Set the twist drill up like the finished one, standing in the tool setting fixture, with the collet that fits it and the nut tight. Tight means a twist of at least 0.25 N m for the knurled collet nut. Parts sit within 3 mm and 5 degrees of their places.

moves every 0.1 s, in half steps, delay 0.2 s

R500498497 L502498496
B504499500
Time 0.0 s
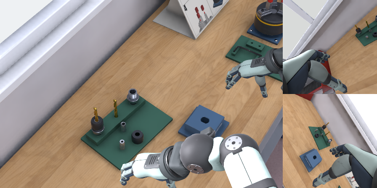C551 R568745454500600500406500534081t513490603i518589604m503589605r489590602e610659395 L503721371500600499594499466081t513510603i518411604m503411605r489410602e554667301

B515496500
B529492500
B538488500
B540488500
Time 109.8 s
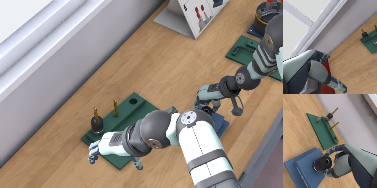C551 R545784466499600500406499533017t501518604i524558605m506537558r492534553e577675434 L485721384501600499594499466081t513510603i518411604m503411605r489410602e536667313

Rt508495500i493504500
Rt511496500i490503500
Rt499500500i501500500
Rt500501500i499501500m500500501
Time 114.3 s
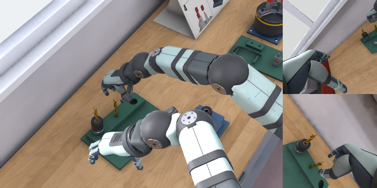C551 R476776473500600500413500549026t513513605i512566606m506536562r492533556e547695422 L485721384500600499594499466081t513510603i518411604m503411605r489410602e536667313

R502518496t500505500
R502514496t500503499i500495499r500500499
R502508496t500508498i501492498m500500499r500500498
Rt500501500i500500499m500500501r500501500
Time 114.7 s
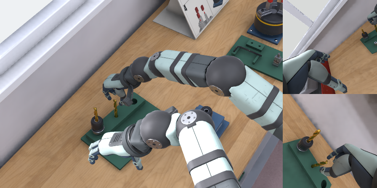C551 R476780473500600500413500549016t513519605i512559606m506536562r492533556e546697423 L485721384501600499594499466081t513510603i518411604m503411605r489410602e536667313

Ri500502501r500500501
hold
hold
Rt500502500i500498500
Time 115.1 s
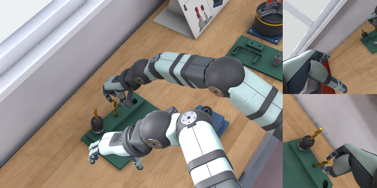C551 R476781472500600500413500549011t513522604i513556605m506536562r492534555e545697423 L485721384501600499594499466081t513510603i518411604m503411605r489410602e536667313

Rt500505500i500494500
Rt500505500i500493500
Rt500505500i501493500
Rt500504500i501493500
Rt500504500i501493500
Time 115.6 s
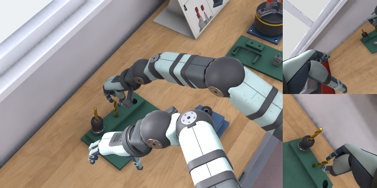C551 R476781472500600500413500549007t513525605i513553606m506536563r492534556e545697423 L485721384501600499594499466081t513510603i518411604m503411605r489410602e536667313

Rt500505500i501493499
Rt500504499i501495498m500500499r500500499
Rt500508497i501491496m500500498r500500498
Rt501509496m500500497r500500497
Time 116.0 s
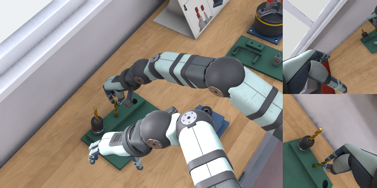C551 R476781472500600500413500549001t513528605i514547606m506536563r492534556e545697423 L485721384500600499594499466081t513510603i518411604m503411605r489410602e536667313

Rt501511497i501490497m500500497
Rm500500497r500500498
Rm500500497r500500498
hold
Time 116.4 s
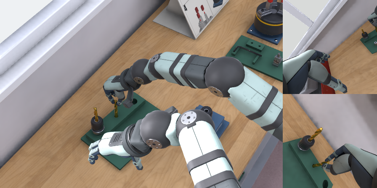C551 R476781473500600500413500549000t513529604i513546606m506536560r492534553e545697423 L485721384501600499594499466081t513510603i518411604m503411605r489410602e536667313

Ri502489496m500500497r500500498
hold
Rm500500497r500500498
hold
Rm500501498r500501498
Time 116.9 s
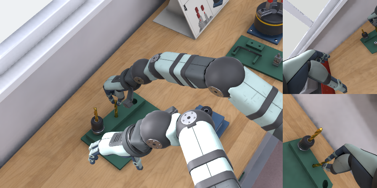C551 R476781472500600500413500549000t512529605i514546606m506536555r492534550e545697423 L485721384501600499594499466081t513510603i518411604m503411605r489410602e536667313

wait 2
R502492496
R502484496r499501499
R502474496
R502470496
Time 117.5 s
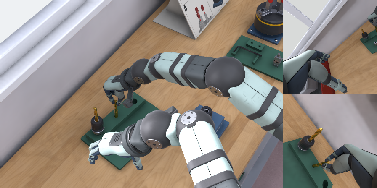C551 R476781472500600500413500549001t512529605i514546606m506537553r492535548e546697423 L485721384501600499594499466081t513510603i518411604m503411605r489410602e536667313

R502468496
R503466498
R505466496
R509464496
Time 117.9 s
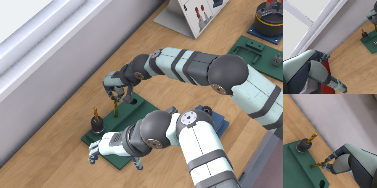C551 R476775472500600500413500549001t512529605i514546606m506537553r491536547e547694422 L485721384501600499594499466081t513510603i518411604m503411605r489410602e537667313

R521462494
R532460496
R544464495
R551468494
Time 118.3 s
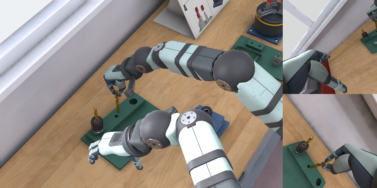C551 R478768472500600500413500549001t512529605i514546606m506537553r491536547e550689420 L485721384501600499594499466081t513510603i518411604m503411605r489410602e536667313

R554474492499502498500e521468484
R555480494
R552482493
R551482492t502510497i501490497r500501500
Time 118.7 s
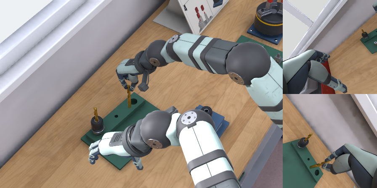C551 R488762471500600500413500550001t512529605i514546606m506537553r491536547e555681417 L485721384500600499594499466081t513510603i518411604m503411605r489410602e536667313

R554482492
R557484492499498498500
R560486493
R562488493
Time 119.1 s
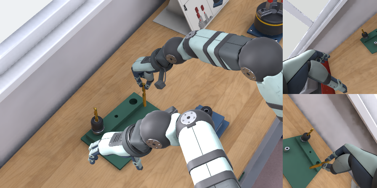C551 R499759470501600500414501550001t513529605i513546606m506537553r491536547e561674414 L485721384501600499594499466081t513510603i518411604m503411605r489410602e536667313

R561488492
R560490490
R560492490
R557494490499500498500
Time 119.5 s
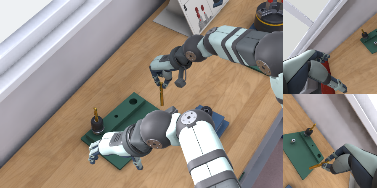C551 R512756469501600499413501549001t513529605i513546606m506537553r491536547e568669413 L485721384501600499594499466081t513510603i518411604m503411605r489410602e536667313

R556494491
R551496492
R550496493
R548496494e516492495
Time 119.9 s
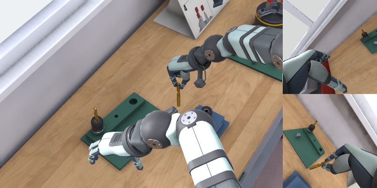C551 R524755468502600499413502549001t513529605i513546606m506537553r491536547e575665411 L485721384501600499594499466081t513510603i518411604m503411605r489410602e536667313

R545498494e506496491
R542500493e494500489
R538502494e487504490
R536502495e485506494
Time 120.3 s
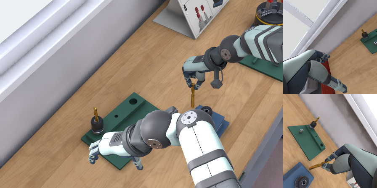C551 R534755467502600499413502550001t513529605i513546606m506537553r491536547e579663409 L485721384500600499594499466081t513510603i518411604m503411605r489410602e536667313

R531502494e488504497
R526504495e490504500
R522502496
R519500498e493504500
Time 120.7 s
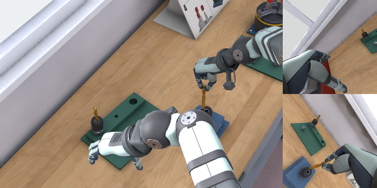C551 R542756466502600499413502550001t513529605i513546606m506537553r491536547e577663407 L485721384501600499594499466081t513510603i518411604m503411605r489410602e536667313

R510496497
hold
hold
hold
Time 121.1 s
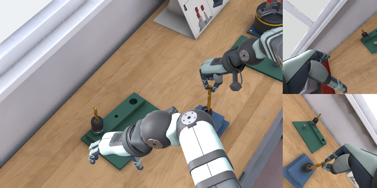C551 R545756466502600499413502549001t513529605i513546606m506537553r491536547e576664407 L485721384500600499594499466081t513510603i518411604m503411605r489410602e536667313

R503500498
R503500498501500502500
R503502498502500503500
R502502499502500503500
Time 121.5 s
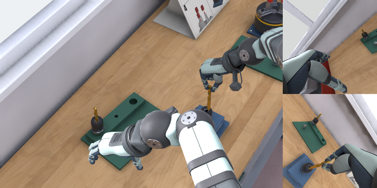C551 R545756466502600499413502549001t513529605i513546606m506537553r491536547e576664407 L485721384501600499594499466081t513510603i518411604m503411605r489410602e536667313

R502502499502500503500
R500502497502500503500
R502502496502500503500
R502502496502500503500
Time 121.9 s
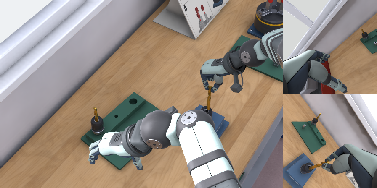C551 R545757466500600500413500549001t513529605i513546606m506537553r491536547e576664408 L485721384500600499594499466081t513510603i518411604m503411605r489410602e536667313

hold
R502500496500500503500
hold
hold
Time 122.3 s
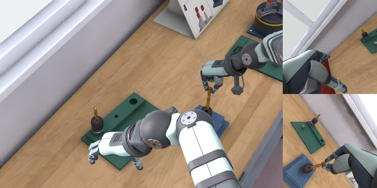C551 R545758466498600502413497550001t513529605i513546606m506537553r491536547e576664409 L485721384501600499594499466081t513510603i518411604m503411605r489410602e536667313

hold
R502498499
hold
R500500497
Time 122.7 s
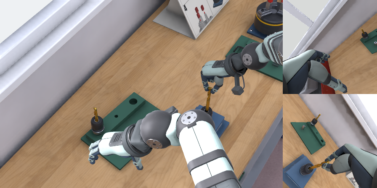C551 R545758466497600501413497550001t513529605i513546606m506537553r491536547e577664409 L485721384501600499594499466081t513510603i518411604m503411605r489410602e536667313

R500500497
R500500497
R500502497
hold
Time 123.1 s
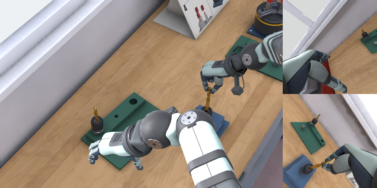C551 R545758466497600501413497550001t513529605i513546606m506537553r491536547e577664410 L485721384501600499594499466081t513510603i518411604m503411605r489410602e536667313

R500502497
hold
R502502496
R502502496
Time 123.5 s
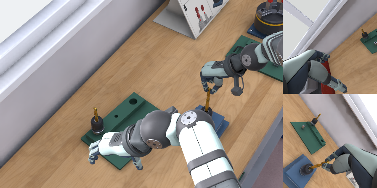C551 R545759466497600501413497550001t513529605i513546606m506537553r491536547e576664410 L485721384501600499594499466081t513510603i518411604m503411605r489410602e536667313

R500502497
R502502499
R502504499
R500506497
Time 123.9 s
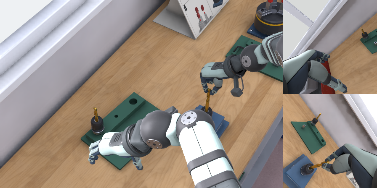C551 R545760466497600501413497550001t513529605i513546606m506537553r491536547e576664411 L485721384501600499594499466081t513510603i518411604m503411605r489410602e536667313

R502508496
R502508496
R502508496
R502508496
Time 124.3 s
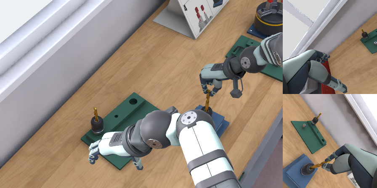C551 R545762466497600501413497550001t513529605i513546606m506537553r491536547e575665412 L485721384501600499594499466081t513510603i518411604m503411605r489410602e536667313

R502508499
R502508499
R502510496
R502510496
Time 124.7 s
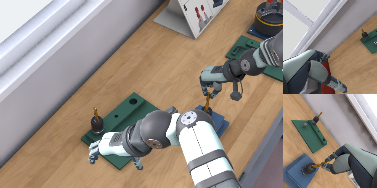C551 R545764466497600501413497550001t513529605i513546606m506537553r491536547e575666413 L485721384501600499594499466081t513510603i518411604m503411605r489410602e536667313

R502508496
R502506496
R502506496
R503506498
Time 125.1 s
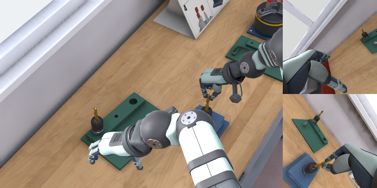C551 R545766466497600501413497550001t513529605i513546606m506537553r491536547e574667415 L485721384501600499594499466081t513510603i518411604m503411605r489410602e536667313

R502506499
R500504497
R500502497
R500502497
